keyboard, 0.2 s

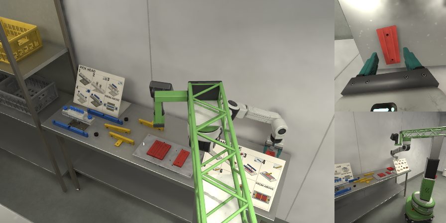R 624 1411 1230, -1 100 0, -93 -1 35, 70. Base. Camera 1475, -1 65 76, 100 1 0

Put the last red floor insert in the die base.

> f17
